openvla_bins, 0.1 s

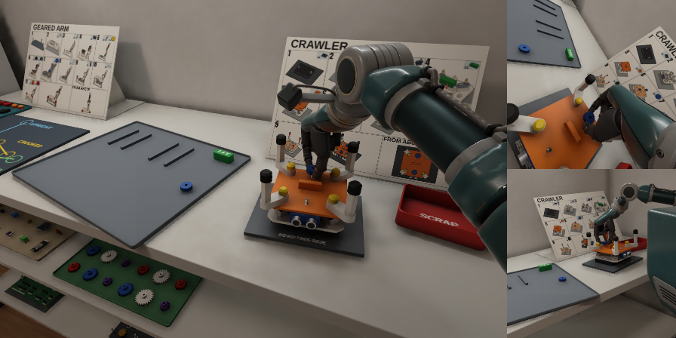R 112 -3 558, 1 85 52, -23 -50 83, 10, tips 15 29 124, 15 65 125, 6 44 68, -9 40 59, -21 39 54. Camera 377, -1 -85 -53

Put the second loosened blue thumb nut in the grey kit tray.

128 128 128 128 95 108 0 128 128 128 128 128 128 128 128 128 128 128 127 128 128 128
